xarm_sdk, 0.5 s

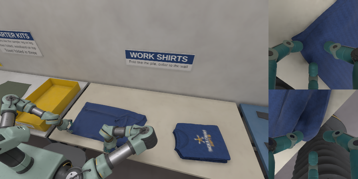R 330 -224 58, 0 0 -100, -98 -18 0, 40, tips 0 -28 147, 24 14 147, -24 14 147. L 419 206 46, 31 0 -95, 95 -10 31, 42, tips 0 29 146, 25 -14 147, -25 -15 146. Base. Camera -67 -540 1045, 72 22 -66, 26 -97 -4
right.set_servo_cartesian([330.1, -224.2, 58.0, 179.8, 0.0, -79.9])
right.set_gripper_position(238)
right.move_thumb(0.0, -27.9, 146.5)
right.move_index(24.2, 13.9, 146.7)
right.move_middle(-24.2, 13.9, 146.6)
left.set_servo_cartesian([418.8, 205.8, 45.7, 162.1, -1.8, 84.4])
left.set_gripper_position(253)
left.move_thumb(0.0, 29.2, 146.4)
left.move_index(25.0, -14.3, 147.0)
left.move_middle(-25.5, -14.7, 146.4)
base.move(0.0, 0.0, 0.0)

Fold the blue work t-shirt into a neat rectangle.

right.set_servo_cartesian([329.4, -224.6, 23.1, 179.9, 0.0, -79.9])
right.set_gripper_position(241)
right.move_thumb(0.0, -28.1, 146.6)
right.move_index(24.3, 14.2, 146.5)
right.move_middle(-24.2, 13.8, 146.4)
left.set_servo_cartesian([418.7, 206.0, 18.4, 162.3, -2.5, 82.4])
left.set_gripper_position(256)
left.move_thumb(0.0, 29.6, 146.9)
left.move_index(24.6, -14.3, 146.7)
left.move_middle(-25.5, -14.8, 146.4)
base.move(-0.2, 0.0, 0.0)
